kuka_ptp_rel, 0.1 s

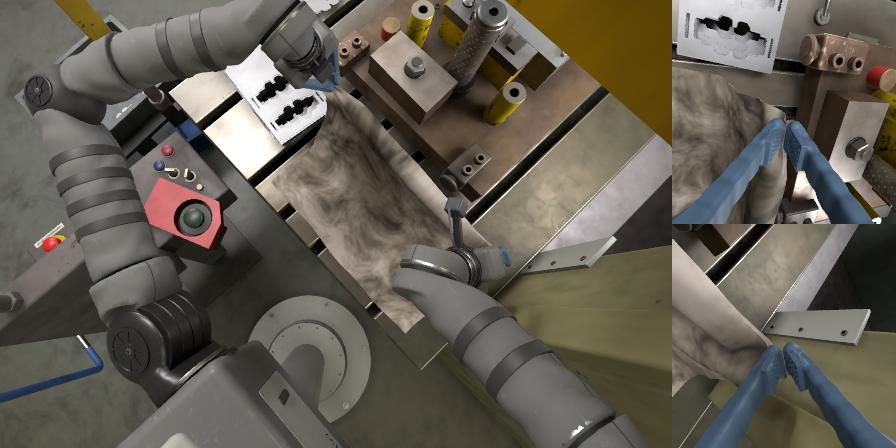R joints 138 1 -123 113 116 -88 -110, 520 -32 260, 62 -31 -72, 59 -41 69, 1. L joints 116 74 -101 108 -122 103 -88, 530 423 256, 34 0 -94, 94 0 34, 1. Camera 258 110 947, 13 14 -98, 74 -68 0

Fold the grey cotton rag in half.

R: PTP_REL {A1 -0.82, A2 -1.09, A3 -1.01, A4 0.82, A5 -2.47, A6 0.41, A7 3.40}
R: GRIP(3.5)
L: PTP_REL {A1 -1.07, A2 -0.61, A3 -0.37, A4 -0.97, A5 0.32, A6 -0.22, A7 -0.26}
L: GRIP(1.5)
